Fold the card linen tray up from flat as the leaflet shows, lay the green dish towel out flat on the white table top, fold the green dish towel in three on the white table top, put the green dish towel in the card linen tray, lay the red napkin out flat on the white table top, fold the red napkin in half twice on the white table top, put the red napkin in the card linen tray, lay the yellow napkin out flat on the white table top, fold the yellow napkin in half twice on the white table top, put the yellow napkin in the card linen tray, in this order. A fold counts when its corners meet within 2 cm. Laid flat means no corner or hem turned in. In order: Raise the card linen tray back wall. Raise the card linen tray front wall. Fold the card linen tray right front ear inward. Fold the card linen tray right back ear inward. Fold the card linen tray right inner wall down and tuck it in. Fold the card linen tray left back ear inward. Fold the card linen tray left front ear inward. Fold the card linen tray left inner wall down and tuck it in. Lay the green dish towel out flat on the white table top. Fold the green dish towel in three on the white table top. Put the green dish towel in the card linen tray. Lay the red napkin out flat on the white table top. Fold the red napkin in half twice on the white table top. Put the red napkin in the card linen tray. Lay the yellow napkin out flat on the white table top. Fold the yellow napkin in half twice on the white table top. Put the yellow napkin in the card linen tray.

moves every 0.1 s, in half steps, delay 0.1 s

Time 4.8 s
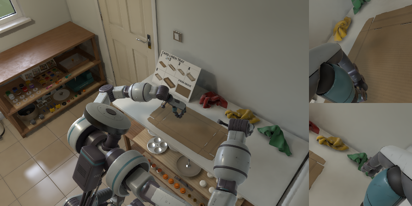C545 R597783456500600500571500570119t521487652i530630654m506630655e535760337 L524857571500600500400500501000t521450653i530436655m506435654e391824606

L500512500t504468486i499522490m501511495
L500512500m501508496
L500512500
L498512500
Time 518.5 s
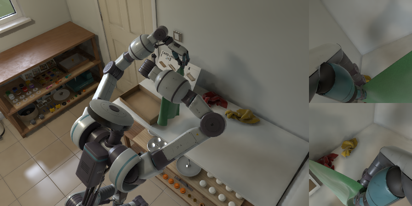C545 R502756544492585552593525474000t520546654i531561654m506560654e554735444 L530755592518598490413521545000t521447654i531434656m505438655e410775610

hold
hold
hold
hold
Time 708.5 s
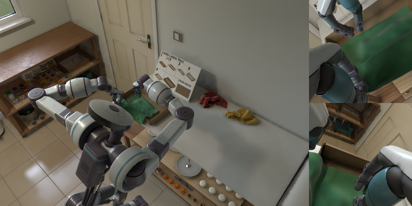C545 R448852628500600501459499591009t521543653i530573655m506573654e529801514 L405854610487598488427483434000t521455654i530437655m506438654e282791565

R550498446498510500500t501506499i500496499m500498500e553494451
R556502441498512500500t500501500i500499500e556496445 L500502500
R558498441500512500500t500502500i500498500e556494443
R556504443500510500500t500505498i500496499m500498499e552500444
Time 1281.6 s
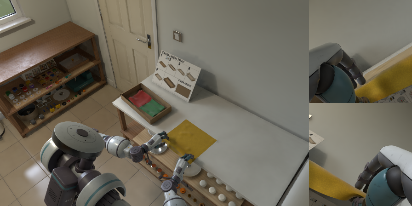C545 R535874486557546568530411535018t521538653i530576654m506576655e513849328 L495874526555568549450574454027t522466653i530419655m506418654e354876547

L502496502493500509500t500497499i500503499m500501500
Lt500493498i500506498m500502499
L500500500498500502500t500491498i500507498m500503499
hold
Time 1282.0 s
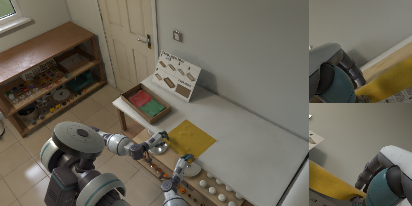C545 R534874486557546568530411535018t521538653i530576654m506576655e513849328 L495873527551572547447569451019t522460652i530422654m506420654e356874548

hold
Lm500501500
Li500504500
Lm500501500
hold
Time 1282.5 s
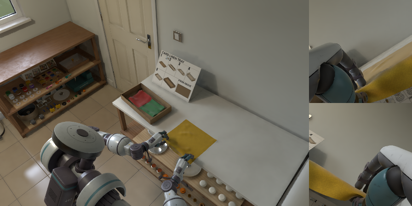C545 R534874486557546568530411535018t521538653i530576654m506576655e513849328 L495873527551573546447569451012t522456651i530424654m506422653e356874549

Lt500501500i500503499
Lt500502501i500502500m500500501
L500506498t500503501i500501500
L497508496t500504501i500499500
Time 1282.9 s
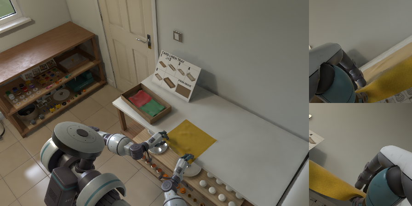C545 R534874486557546568530411535018t521538653i530576654m506576655e513849328 L495873526551572546447569451013t522457652i530425654m506422654e356874549

L495512495t500508501i500494500m500496500
L495512495i500495500m500497500
L495514495
L495512497i500499500
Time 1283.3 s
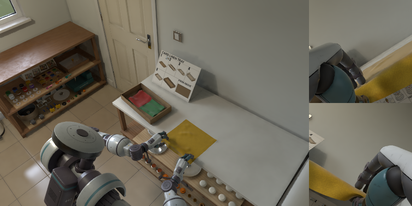C545 R534874486557546568530411535018t521538653i530576654m506576655e513849328 L494874525551572546447569451027t522464653i530418655m506416655e355875548

L495514495t500504500i500497499m500499499
L495516495t500503500i500498499
L495516495t500504500i500498499m500501498
L495516497t500506500i499496499m500500498
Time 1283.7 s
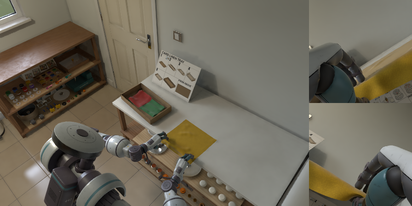C545 R534874486557546568530411535018t521538653i530576654m506576655e513849328 L493875524551572547447569451037t521468653i530412655m506410655e354876547

L496514499t500509500i499494499m500498498
L498512498t500511501i499491500m500495499
Lt500512500i500488500m500493499
Li500490500m500493499
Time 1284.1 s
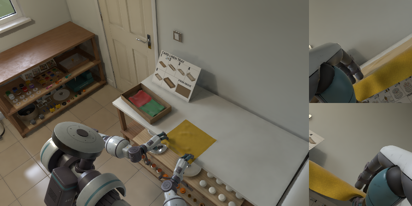C545 R534874486557546568530411535018t521538653i530576654m506576655e513849328 L492876524551572547447569451054t521478653i529403654m506403654e353877547

Li501497501m500494500
Lt500502500i501502501m500498501
Li500504500m500501501
Lm500503501
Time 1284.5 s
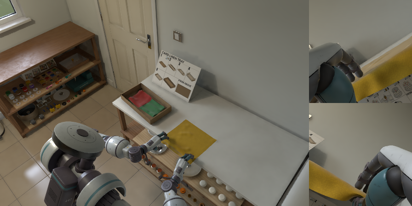C545 R534874486557546568530411535018t521538653i530576654m506576655e513849328 L492877524551573546446569451067t521484653i530398655m506397654e353877547

Li500501500
hold
hold
L503502504
L505504505
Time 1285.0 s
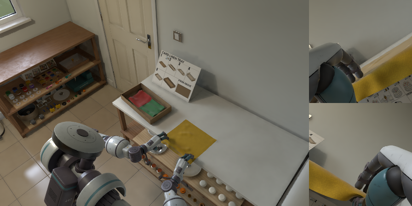C545 R535874486557546568530411535018t521538653i530576654m506576655e513849328 L492877524551573546447569451065t521485653i530399655m506399655e353877547

L505504505
L505504505
L507504507
L507504509
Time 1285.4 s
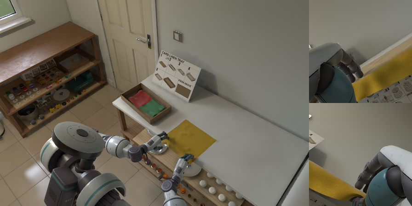C545 R534874486557546568530411535018t521538653i530576654m506576655e513849328 L493877525551572546447569451065t521485653i530399655m506399655e353877547

L507504507
L505504505
Li500501500m501502500
hold
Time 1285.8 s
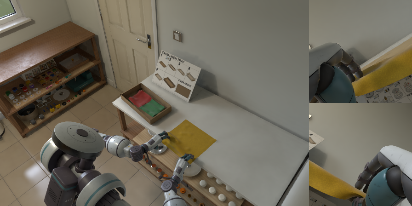C545 R534874486557546568530411535018t521538653i530576654m506576655e513849328 L494877526551572546447569451065t521485653i530399655m506399655e354876547

hold
L501504504503500495500m500501500
L503504504509500491500t500496500i500503500m500502500
L503506504512500488500t500499500i500501500
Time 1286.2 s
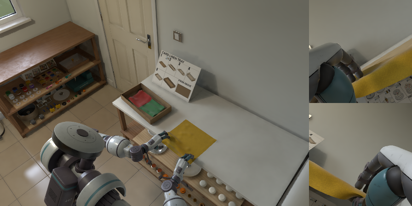C545 R535874486556546568530411535018t521538653i530576654m506576655e513849328 L494877526553570548448571452065t521485653i530400655m506400655e354877547

L505504503512500488500t500496500i500504500m499504500
L505502503510500488500t500499500i500501500m499501500
L505500503509500491500t500496500i500503500m500501500
L503500504505500493500t500499500m500502500e498498502
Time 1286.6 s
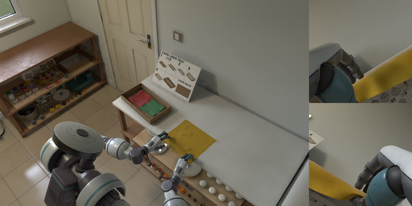C545 R535874486557546568530411535018t521538653i530576654m506576655e513849328 L496877527558562553454579458059t521481653i530403655m506402655e352878545

L505498503t500496500i500505500m500505500
L505494503496500503500t500496500i500505500m500505500
L504492501491500509500t500496500i500505500m500505500
L503488504490500512500t500496500i500505500m500505500
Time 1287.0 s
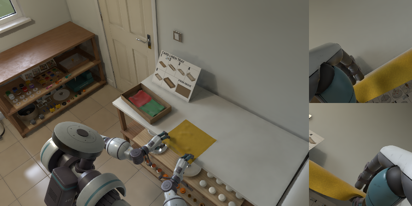C545 R535874486557546568530411535018t521538653i530576654m506576655e513849328 L496876528558562553455579458050t522477653i530408655m506407655e352878545

L502490502490500512500t500496500m500505500
L500494502493500509500t500496500m500503500
L500498500497500505500t500498500i500502500
Lt500495499i500505499m500502499
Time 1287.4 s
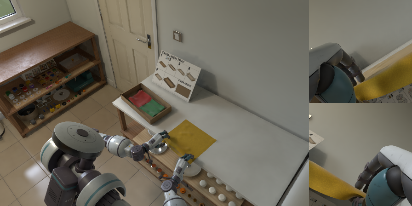C545 R535874486557546568530411535018t521538653i530576654m506576655e513849328 L496875528554569549449573454041t522473653i530412655m506412655e354877547

Lt500492499i500508499m500504499
Li500506499
Lt500497500
Lm500502500
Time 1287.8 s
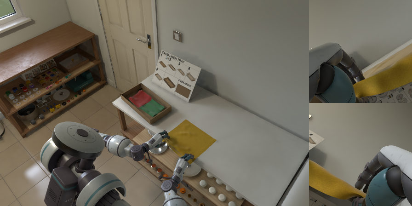C545 R534874486557546568530411535018t521538653i530576654m506576655e513849328 L496874528554569549449573454030t522466652i530416654m506415654e354876547

Lt500502500
Li500502500
hold
L498508498t500503500i500499500m500499500
L495512495t500503501i500498500
L495514495500500500500t500506501i500494500m500495500
L495514495t500503501i500498500m500499500
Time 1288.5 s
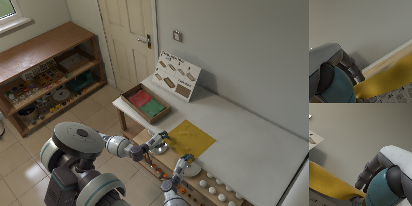C545 R534874486557546568530411535018t521538653i530576654m506576655e513849328 L496875527554568549450573454038t522470653i530413655m506411655e354877547

L495516495t500505500i500496500m500498500
L495514497t500507500i500494500m500496500
L496514499t500510500i500491499m500493499e494498503
L498510500t500511500i500489499m501491499
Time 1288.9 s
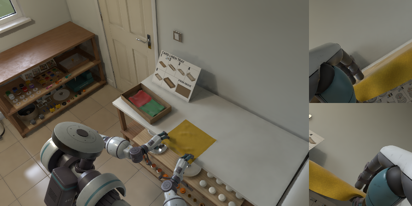C545 R534874486557546568530411535018t521538653i530576654m506576655e513849328 L494877526554568549450573454053t521477653i530404655m506403655e353878546

Li500490499m501492499
Li500495500m500494499
Li500501501m499500500
Li500504501m500503501
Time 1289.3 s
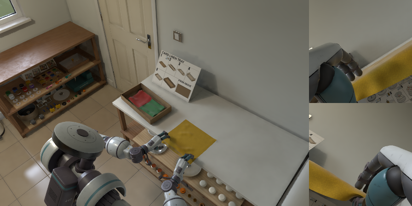C545 R535874486557546568530411535018t521538653i530576654m506576655e513849328 L494878526554568549450573454072t521486653i530394654m506394654e352877546

hold
Lm500502500
L502502502504500497500
L505506503505500493500
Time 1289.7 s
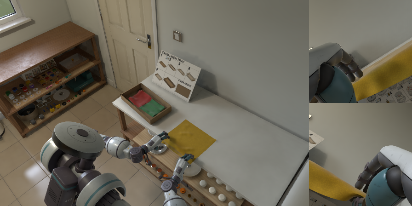C545 R535874486557546568530411535018t521538653i530576654m506576655e513849328 L494877526554568549450573454069t521486653i530397655m506397655e352877546

L505510503507500491500
L505510503509500491500
L505510505509500491500
L505508507509500491500
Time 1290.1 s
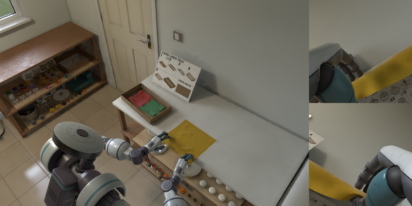C545 R534874486557546568530411535018t521538653i530576654m506576655e513849328 L495878527558562553454579458069t521486653i530397655m506397654e351879545

L505506507507500493500
L505504505505500495500
L503502504503500495500
L502502502m500501501
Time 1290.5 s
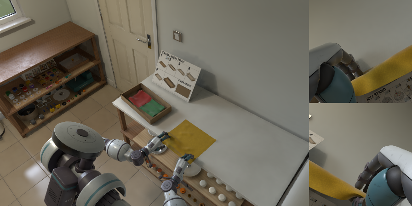C545 R535874486557546568530411535018t521538653i530576654m506576655e513849328 L496879528561556556458583462069t521486653i530397655m506397654e350880544

hold
Lm500501500
hold
L500502500
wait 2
L500504502502500500500
L502506502504500497500
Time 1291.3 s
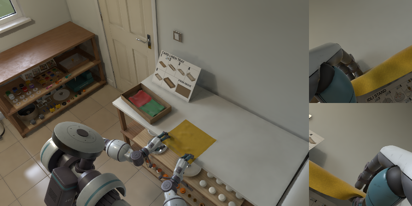C545 R534874486557546568530411535018t521538653i530576654m506576655e513849328 L496879528562556556459583462069t521487653i530397655m506397655e350880544

L502506502505500495500
L502506502505500493500
L502506502505500493500m500502500
L502504502505500493500i500501499
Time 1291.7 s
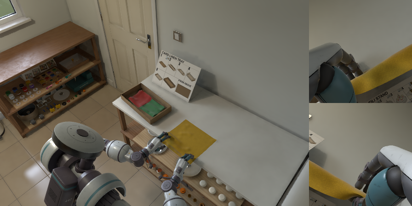C545 R534874486557546568530411535018t521538653i530576654m506576655e513849328 L497879529563552558462586465069t521487653i530397655m506397654e350881543

L502504502505500495500
L502504502505500495500
L502504502505500495500
L502502502505500493500e500496502
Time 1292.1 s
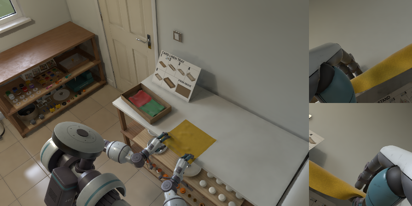C545 R534874486557546568530411535018t521538653i530576654m506576655e513849328 L497880529565547560465588469068t521487653i530398654m506398654e349882542

L503500504i500500501e501496504
L501496504503500495500
L499488504m500499500
L497478505502500498500
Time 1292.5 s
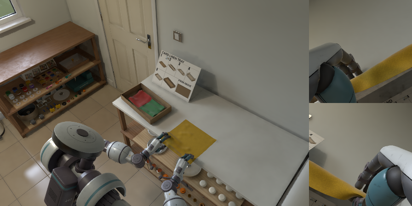C545 R534874486557546568530411535018t521538653i530576654m506576655e513849328 L497880529567542561469591471068t521487653i530398655m506399655e349881542

L497474505502500498500
L496476501
L493478497
L491480493e497492509
